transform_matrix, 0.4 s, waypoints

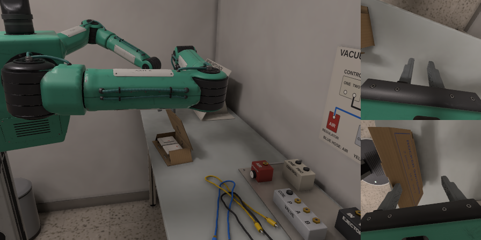R 579 17 182, 1 0 -100, 100 -8 1, 85. L 565 280 105, 14 -1 -99, 9 100 0, 29. Base. Camera 117 -922 541, 40 84 -36, 91 -42 1
right matrix: 0.084 0.996 0.013 0.579 0.996 -0.085 0.004 0.017 0.005 0.013 -1.000 0.182; gripper: 0.085
left matrix: -0.986 0.088 0.138 0.565 0.087 0.996 -0.012 0.280 -0.139 0.000 -0.990 0.105; gripper: 0.029
base: 0.000 0.000 0.000

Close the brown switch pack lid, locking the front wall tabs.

right matrix: 0.085 0.996 0.008 0.565 0.996 -0.085 0.005 0.019 0.005 0.007 -1.000 0.178
left matrix: -0.987 0.088 0.138 0.565 0.087 0.996 -0.011 0.280 -0.138 0.001 -0.990 0.105
